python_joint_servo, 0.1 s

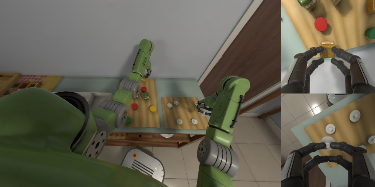R joints 3 -4 84 36 111 158 19, 533 -219 112, 0 0 -100, 0 100 0, 8, tips 18 -12 130, 18 12 130, -18 6 128, -18 -6 128. L joints 6 48 21 46 119 146 30, 677 273 122, 3 4 -100, -11 99 4, 19, tips 19 16 146, 18 -19 146, -18 -18 147, -18 16 146. Torso joints 675. Base. Head 26 53. Camera 103 31 674, 54 26 -80, 43 -90 0
right.servo_j([0.046, -0.071, 1.472, 0.637, 1.939, 2.761, 0.323])
right.gripper.move(0.008)
right.move_thumb(0.018, -0.012, 0.130)
right.move_index(0.018, 0.012, 0.130)
right.move_middle(-0.018, 0.006, 0.128)
right.move_ring(-0.018, -0.006, 0.128)
left.servo_j([0.111, 0.838, 0.364, 0.796, 2.072, 2.556, 0.529])
left.gripper.move(0.019)
left.move_thumb(0.019, 0.016, 0.146)
left.move_index(0.018, -0.019, 0.146)
left.move_middle(-0.018, -0.018, 0.147)
left.move_ring(-0.018, 0.016, 0.146)
torso.move(0.675)
base.move(0.000, 0.000, 0.000)
head.move(0.448, 0.919)

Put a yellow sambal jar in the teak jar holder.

right.servo_j([0.046, -0.067, 1.467, 0.638, 1.940, 2.759, 0.325])
right.gripper.move(0.000)
right.move_thumb(0.018, -0.006, 0.127)
right.move_index(0.018, 0.000, 0.123)
right.move_middle(-0.018, 0.000, 0.125)
right.move_ring(-0.018, 0.000, 0.124)
left.servo_j([0.206, 0.747, 0.541, 0.769, 1.956, 2.697, 0.341])
left.gripper.move(0.004)
left.move_thumb(0.019, 0.003, 0.141)
left.move_index(0.018, 0.000, 0.138)
left.move_middle(-0.018, 0.002, 0.139)
left.move_ring(-0.018, -0.001, 0.139)
